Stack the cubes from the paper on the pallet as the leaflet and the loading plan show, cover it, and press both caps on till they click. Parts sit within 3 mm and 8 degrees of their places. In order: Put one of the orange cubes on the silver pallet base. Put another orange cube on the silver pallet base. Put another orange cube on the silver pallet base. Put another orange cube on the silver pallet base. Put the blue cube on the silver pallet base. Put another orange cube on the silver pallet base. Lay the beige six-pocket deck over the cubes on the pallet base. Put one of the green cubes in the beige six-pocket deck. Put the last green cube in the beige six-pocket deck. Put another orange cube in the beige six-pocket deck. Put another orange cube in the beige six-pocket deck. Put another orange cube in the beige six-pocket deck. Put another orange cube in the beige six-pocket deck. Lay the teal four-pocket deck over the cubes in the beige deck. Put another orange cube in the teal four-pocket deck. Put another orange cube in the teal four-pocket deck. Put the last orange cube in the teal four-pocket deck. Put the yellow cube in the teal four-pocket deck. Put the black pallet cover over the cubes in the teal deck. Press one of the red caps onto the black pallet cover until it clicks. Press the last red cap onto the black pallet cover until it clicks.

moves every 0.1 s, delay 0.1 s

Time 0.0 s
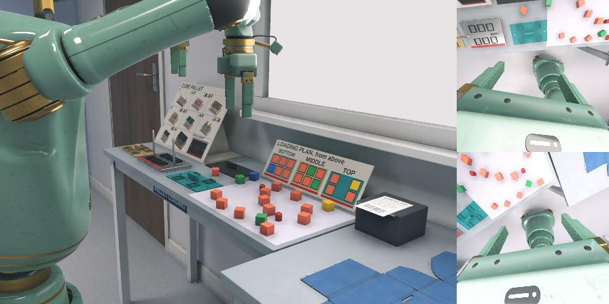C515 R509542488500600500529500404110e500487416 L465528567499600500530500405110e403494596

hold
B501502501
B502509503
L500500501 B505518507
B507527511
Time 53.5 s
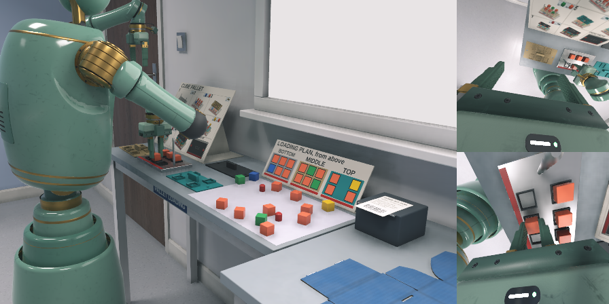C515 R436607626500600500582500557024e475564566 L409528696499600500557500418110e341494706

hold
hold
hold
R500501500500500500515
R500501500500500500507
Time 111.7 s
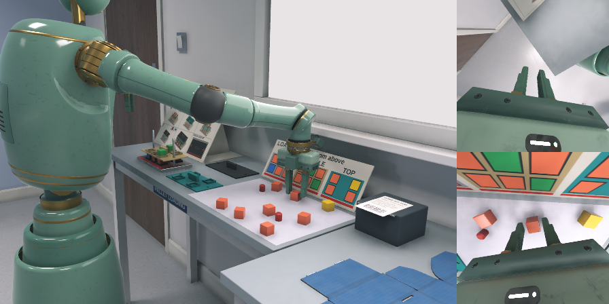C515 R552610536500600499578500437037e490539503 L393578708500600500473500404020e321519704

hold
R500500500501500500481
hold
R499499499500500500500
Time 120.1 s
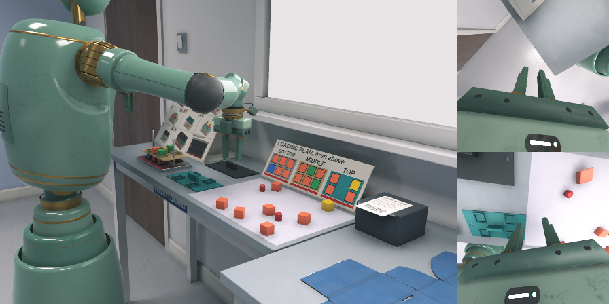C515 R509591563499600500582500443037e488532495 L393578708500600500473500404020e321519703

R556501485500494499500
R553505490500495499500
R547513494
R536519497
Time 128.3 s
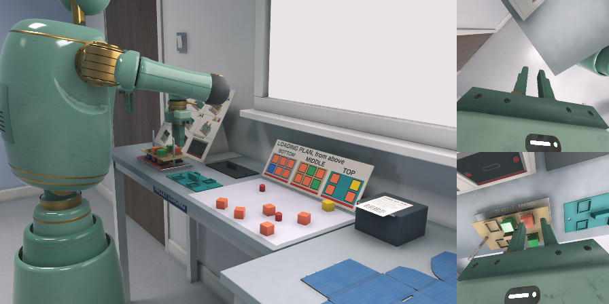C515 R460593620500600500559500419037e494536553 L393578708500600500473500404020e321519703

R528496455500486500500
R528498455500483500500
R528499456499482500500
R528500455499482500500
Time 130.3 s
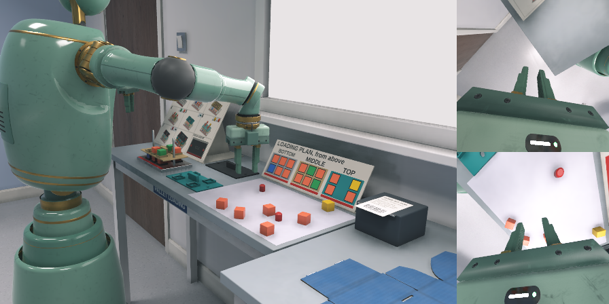C515 R519591527500600500594500534037e472520473 L393578708500600500473500404020e321519703

R525510461500488500500
R521514467500492499500
R514519477
R508519486
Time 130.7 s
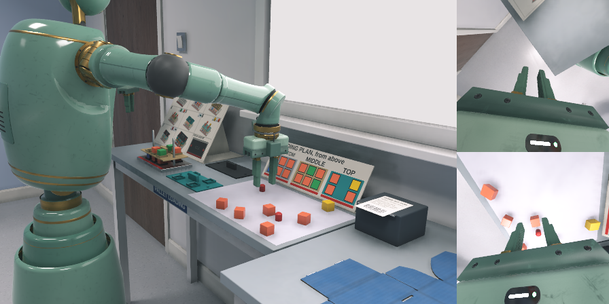C515 R528595513499600500588500548037e472520473 L393578708500600500473500404020e321519703

R504513494
hold
hold
hold
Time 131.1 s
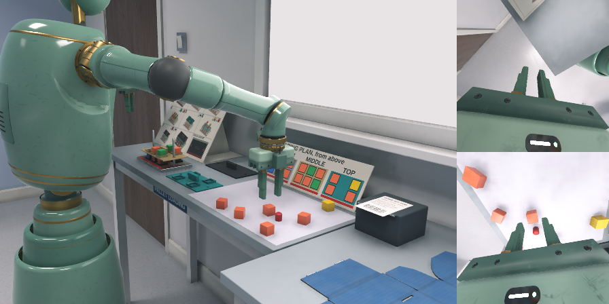C515 R531601509500600500587500549037e472522473 L393578708500600500473500404020e321519703

hold
R499508500
R498517500500501500500
R498520501
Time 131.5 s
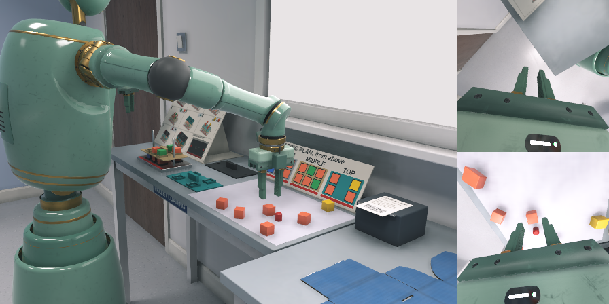C515 R531602509500600500587500549037e473522474 L393578708500600500473500404020e321519703

R499517500
R500513500
R500509500
R500504500
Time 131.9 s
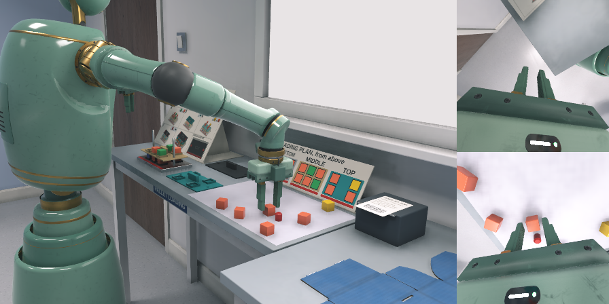C515 R530610509500600500588500548037e474525475 L393578708500600500473500404020e321519703

hold
hold
R499500500500501500481
hold
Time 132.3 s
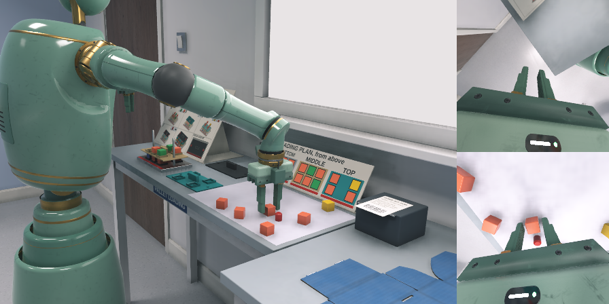C515 R530610509500600500588500547032e474525475 L393578708500600500473500404020e321519703

R500499500500500500500
R500499500
hold
R499500500500500500492
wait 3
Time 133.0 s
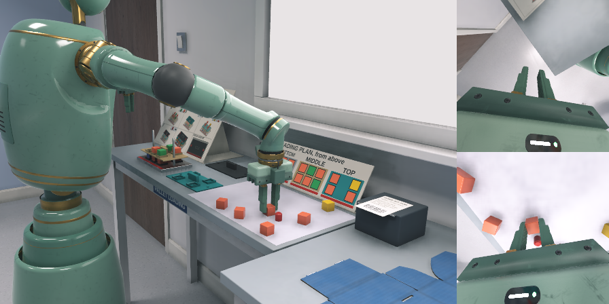C515 R530611509500600500588500547024e474525475 L393578708500600500473500404020e321519703

R500487500
R499474501
R497464507
R494463514
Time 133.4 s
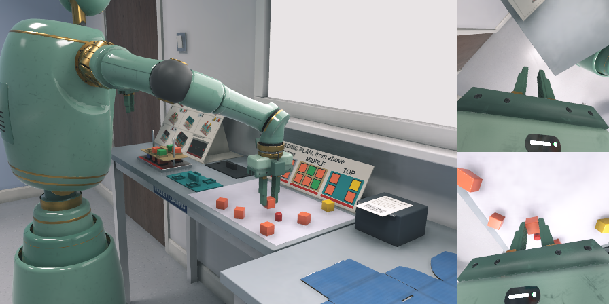C515 R530602510500600500588500547024e472522473 L393578708500600500473500404020e321519703

R492467524
R488475533
R485483543500499500500
R482489550
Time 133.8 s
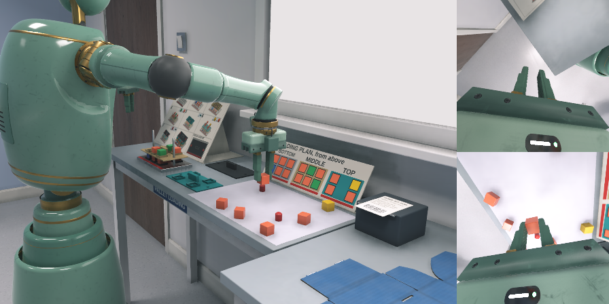C515 R526591521500600500588500547024e473521473 L393578708500600500473500404020e321519703

R481495553500499501500e519512520
R480498554500498501500
R479499554500498500500
R477500553500498500500
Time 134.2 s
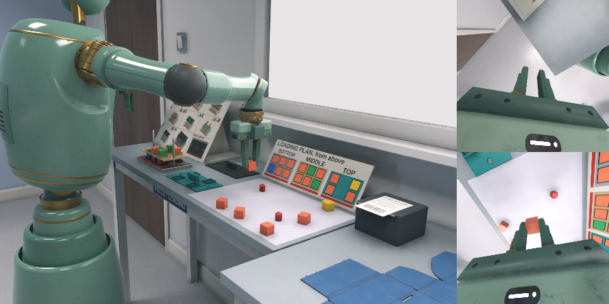C515 R517589546500600500587500549024e481527484 L393578708500600500473500404020e321519703

R475499552
R473499551500499500500
R470500549500498500500
R468499548
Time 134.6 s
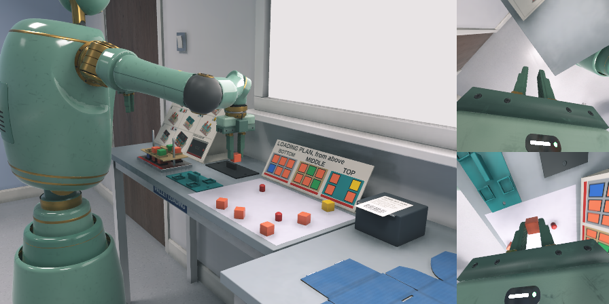C515 R506589568501600500586500551024e489533498 L393578708500600500473500404020e321519703

R466499547
R465499545500498500500
R463500544
R462500543501498501500
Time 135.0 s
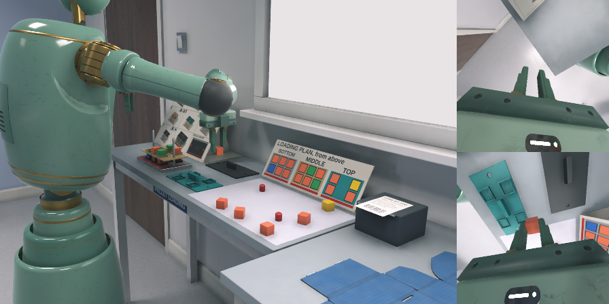C515 R491589587501600499585500553024e495537516 L393578708500600500473500404020e321519704

R462499543
R463499543500499500500
R463499544500498500500
R463500544
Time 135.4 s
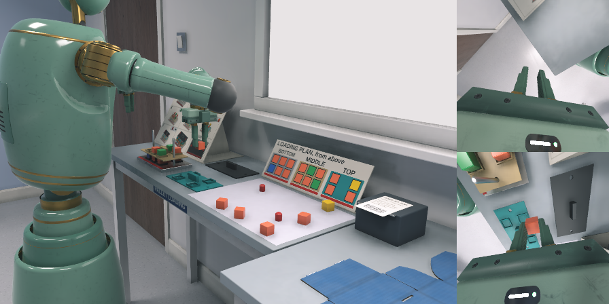C515 R475589606500600499584500555024e496537538 L393578708500600500473500404020e321519703

R462500543501498500500
R462499543e487502554
R463499544501499500500e483503552
R463500544501499500500e479502551
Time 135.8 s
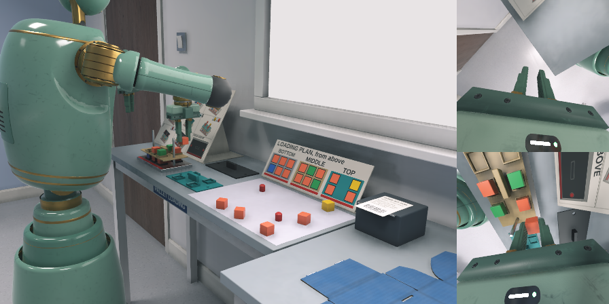C515 R461590622500600499583500556024e493538555 L393578708500600500473500404020e321519704

R463500543e476501548
R466501540501499500500e474501543
R473502532e477502533
R480503523e481504523
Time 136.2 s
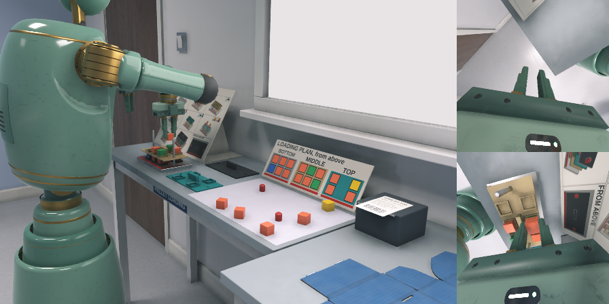C515 R445590641501600499582500557024e481538579 L393578708500600500473500404020e321519703

R489503513
hold
hold
hold
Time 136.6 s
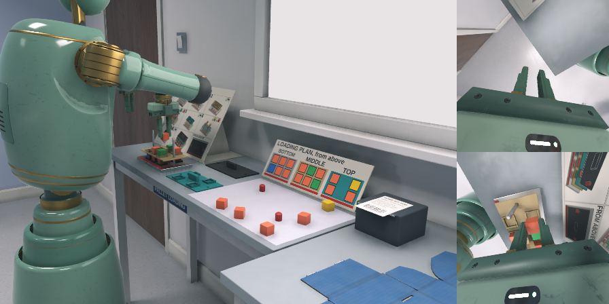C515 R442591644500600500582500557024e478539582 L393578708500600500473500404020e321519703

hold
hold
hold
R499506499
R498513498
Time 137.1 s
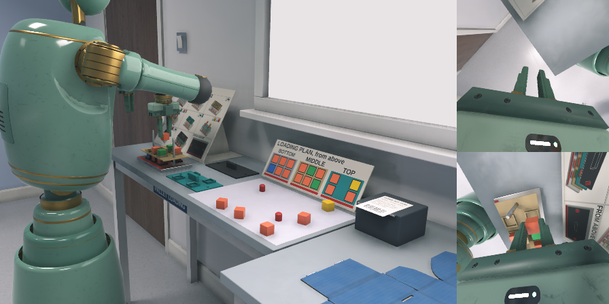C515 R442591644500600500582500557024e478539582 L393578708500600500473500404020e321519703

R498516498
R500514499
R500512500
R500509500
